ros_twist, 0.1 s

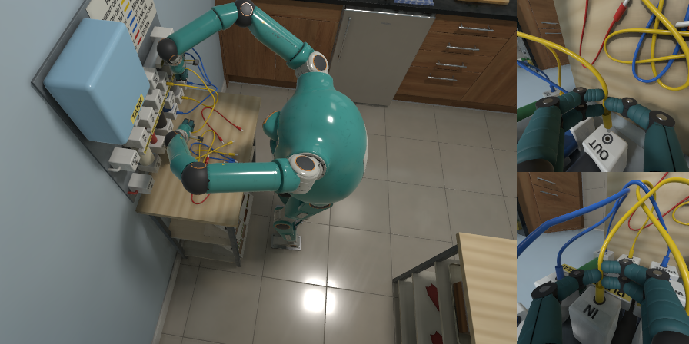R 548 -207 1141, 7 -50 -86, -10 86 -51, 0, tips 0 -10 130, 12 6 132, -12 5 131. L 514 -30 966, 9 -70 -71, 14 71 -69, 0, tips 0 11 130, 12 -6 131, -12 -5 131. Base. Camera 95 749 2109, 7 -48 -88, -99 -15 0

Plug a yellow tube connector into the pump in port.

right_twist: {linear: {x: -0.010, y: -0.001, z: -0.002}, angular: {x: 0.00, y: 0.00, z: 0.00}}
right_gripper: {position: 0.000}
right_thumb: {thumb_x: 0.000, thumb_y: 0.000, thumb_z: 0.000}
right_index: {index_x: 0.000, index_y: 0.000, index_z: 0.000}
right_middle: {middle_x: 0.000, middle_y: 0.000, middle_z: 0.000}
left_twist: {linear: {x: 0.000, y: 0.000, z: 0.000}, angular: {x: 0.00, y: 0.00, z: 0.00}}
left_gripper: {position: 0.000}
left_thumb: {thumb_x: 0.000, thumb_y: 0.000, thumb_z: 0.000}
left_index: {index_x: 0.000, index_y: 0.000, index_z: 0.000}
left_middle: {middle_x: 0.000, middle_y: 0.000, middle_z: 0.000}
cmd_vel: {linear: {x: 0.000, y: 0.000}, angular: {z: 0.00}}
